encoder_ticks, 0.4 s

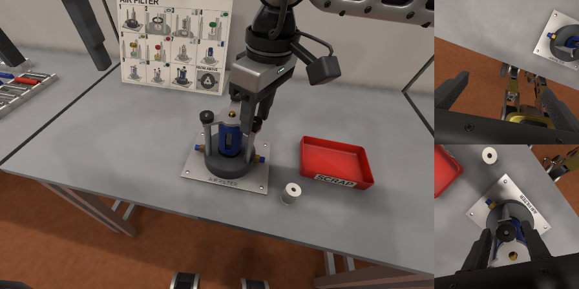R joints 103 24 -89 104 -75 94 29, 382 -42 183, -2 0 -100, -79 61 2, 45. L joints -15 134 43 113 -43 90 -134, 331 229 314, 0 0 -100, 0 -100 0, 110. Torso joints 401. Base. Head 5 50. Camera 117 7 420, 64 6 -77, 9 -100 0
3222,2316,1040,3235,1189,3114,2379,45,1874,3572,2538,3335,1554,3069,523,110,401,0,0,2048,2104,2617

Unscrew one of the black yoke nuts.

3222,2316,1040,3235,1189,3114,2379,37,1874,3572,2538,3335,1554,3069,523,110,401,0,0,2048,2104,2616
